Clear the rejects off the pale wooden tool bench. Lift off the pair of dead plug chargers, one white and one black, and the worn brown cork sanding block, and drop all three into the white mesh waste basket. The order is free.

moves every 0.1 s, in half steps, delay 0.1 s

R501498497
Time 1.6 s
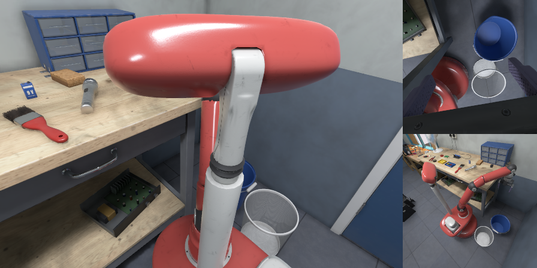C535 R516594475500600500571500571110e517567394

R501492497
R501478497e499482503
R499464498e500464500
R499454498e500456500
R501456497e500458500
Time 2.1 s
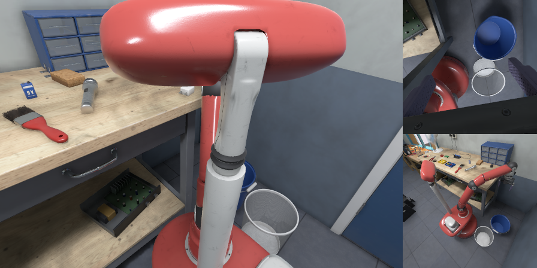C535 R516587475500600500571500571110e517561394

R501466497e499460498
R499482498e499478498
hold
hold
hold
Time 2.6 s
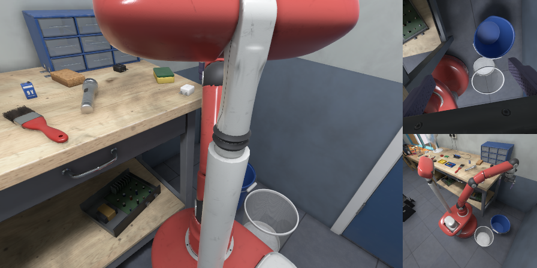C535 R516583475500600500571500571110e517556394

hold
R501480497500500500460
R501460497503500501460
R494434501514498501462
R482416501524496502500
R454414493527494503500
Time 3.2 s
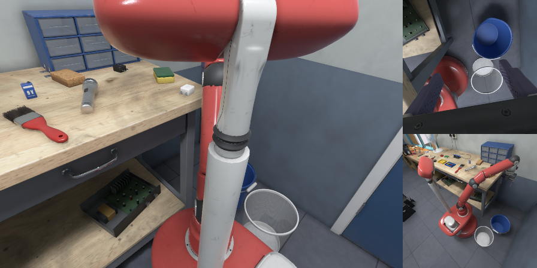C535 R515573475500600506570496571070e517557395

R427428487524492502500
R405456482517492501500
R396480478509490504500
R391492476503490505500
R391498476501490506500
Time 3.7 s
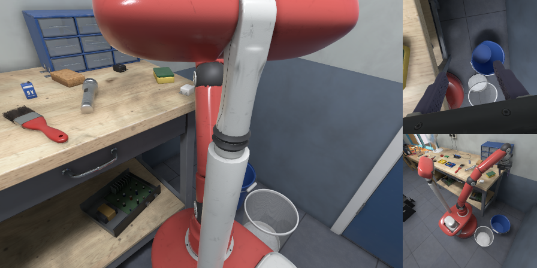C535 R493560471496597522565486575068e509555390

R390500475501490506500
R391498474503488505500
R392498475504488507500
R391498476504488511500
R388498476505490520500
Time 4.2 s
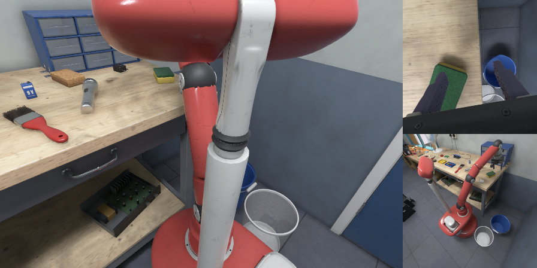C535 R463560465489597523558487581068e499556388

R386496477505490527500
R395496476503490528500
R407496481502490527500
R430496483499492522500
R454496490499496514500
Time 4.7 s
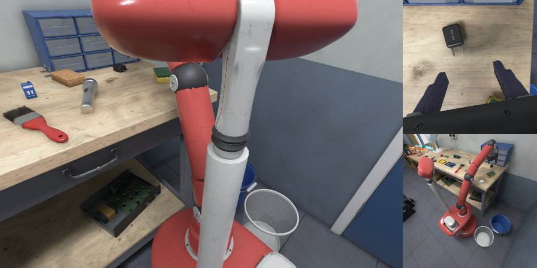C535 R435560460466591524552497586068e496555386

R476498495501498509500
hold
hold
hold
hold
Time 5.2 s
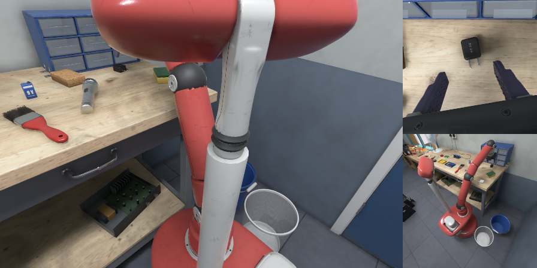C535 R431559459461589523551500586068e496555385

hold
R504498500
hold
hold
R503498498
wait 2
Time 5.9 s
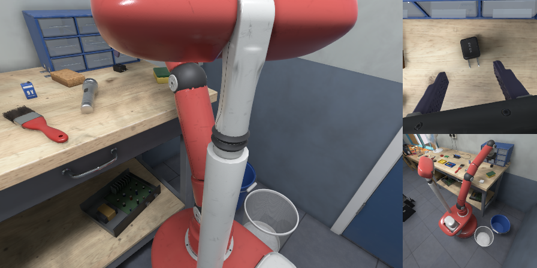C535 R431559459461589523551500586068e496555385

R492510510
R479524519501502502500
R469542526502502503500
R468552524
R473552518499500503500
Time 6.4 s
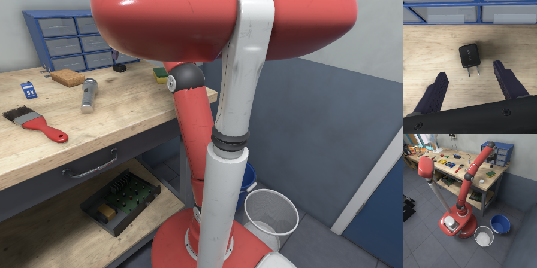C535 R426566463460588524551500586068e494556386

R479546515
R486534511
R490522506
R497510502
hold
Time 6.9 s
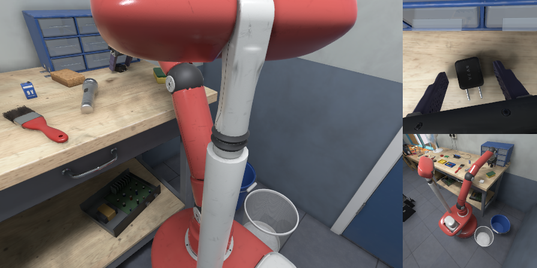C535 R421576466459588524551500586068e494556387

hold
R502498499500500500460
R502500499500500500460
R502500499500500500460
hold
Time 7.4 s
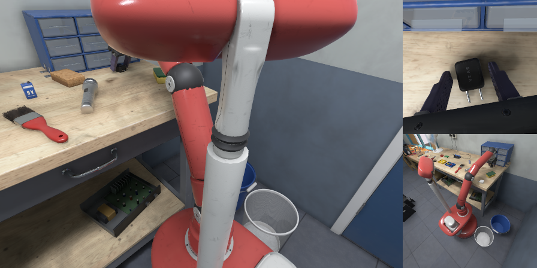C535 R421576466459588524551500586040e494556387

hold
hold
R502494499
R503480498501500502500
R505462497504500502500
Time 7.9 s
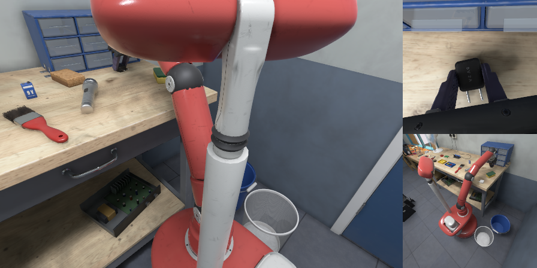C535 R421575466459588524551500586035e493557387

R506436494508500505500
R508418490510500508500
R510424489507500508500
R510440489506500506500
R506468494
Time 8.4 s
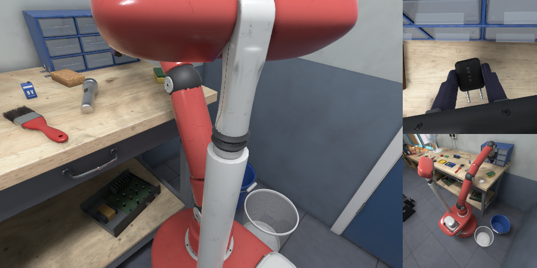C535 R423558464455584530551498586035e492558389

hold
hold
hold
R522498501501502495500
R545498501503504489500
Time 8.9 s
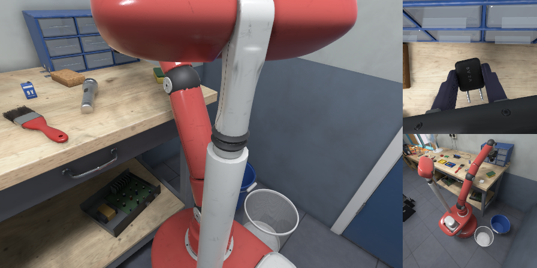C535 R424556464456584531552496585035e492558389

R574500503500504481500
R597500503500504472500
R612502505500506468500
R620502503497506467500
R621500500493506472500
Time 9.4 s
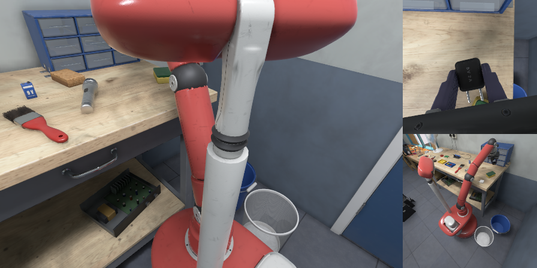C535 R449557465478592532553484583035e497555386

R619502501488504479500
R619502501488504484500
R618500502490504487500
R615498502492502491500
R615500502493502492500
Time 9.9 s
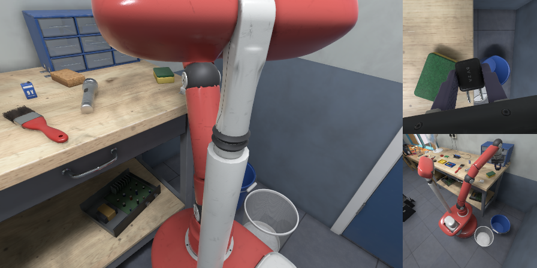C535 R480557465492597523553484583035e506553386

R616504499495504491500
R615510497493504492500
R613516494491504493500
R612522489490504494500
R607530485488502495500
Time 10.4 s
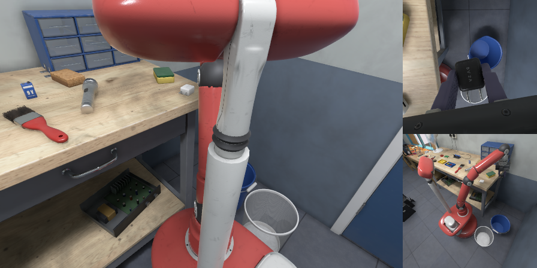C535 R511561464498599516555487582035e516551382

R605538482485502495500
R601546478482502497500
R597552475483504499500
R591558474487504501500
R585560471491504501500
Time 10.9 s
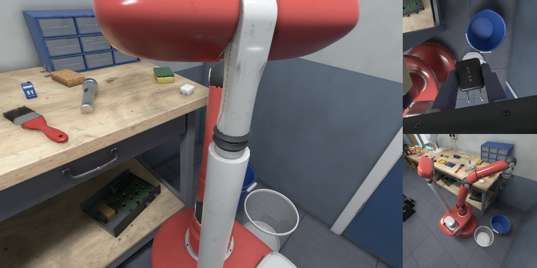C535 R537574459500600502557498582035e522550379

R581566468
R578570468499502498500
R576574467500504500500
R568578466500504500500
R565582464
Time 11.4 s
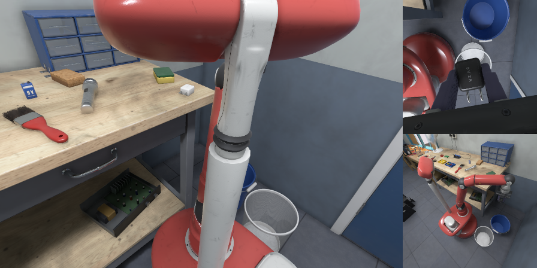C535 R558594451499600500560500580035e525547371

R560584464502502499500
R558586464502504499500
R552588462
R549590462499504498500
R547590461
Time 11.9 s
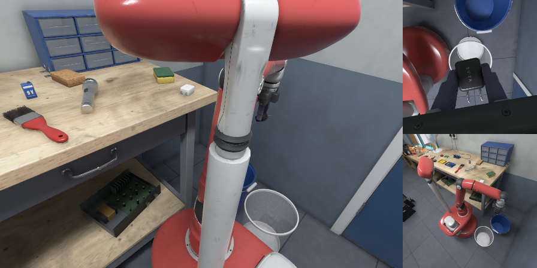C535 R573618441500600500562500579035e527547368

R545592462500502500500
R542594461500502500500
R539596460500504500500
R535596461
R532596460502502499500
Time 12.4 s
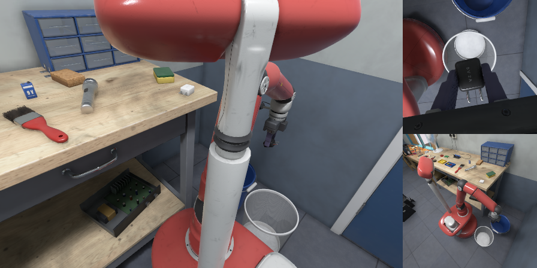C535 R584644431499600500564500577035e532548372

R530596461501502497500
R528598460499504498500
R526600461
R524598462
R523598463502502499500e554528533
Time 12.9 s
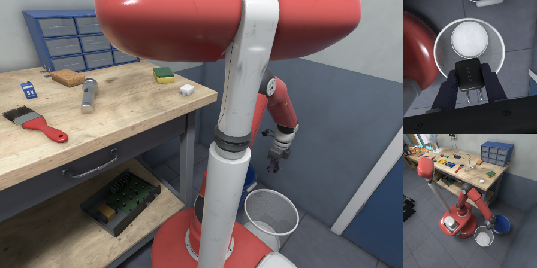C535 R592671420500600500565500576035e541553382

R520600463
R516602465
R514604469500502500500
R513604471
R509604476
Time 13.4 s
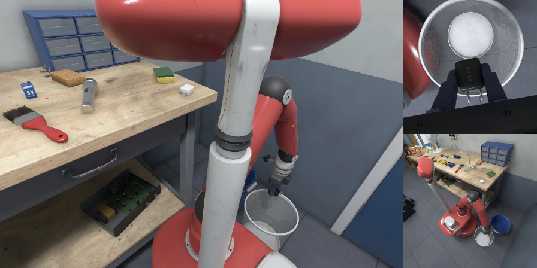C535 R596700412499600500567500575035e559565391

R506606483
R502608492
R501606497
R500598500
R497584499
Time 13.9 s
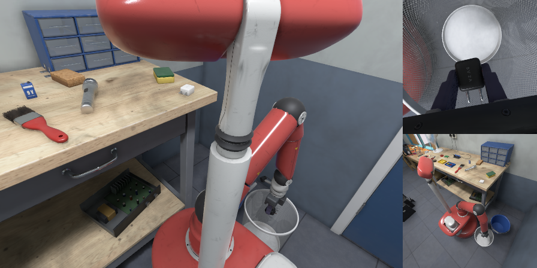C535 R597728409499600500567500575035e577585398

R498562501
R500540500502500499534
R500518500
hold
hold
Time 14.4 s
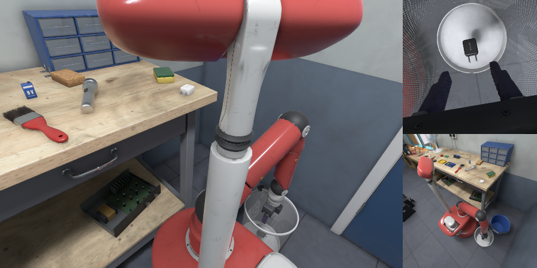C535 R597738409500600501567500575069e583594400

hold
hold
hold
hold
R497500499
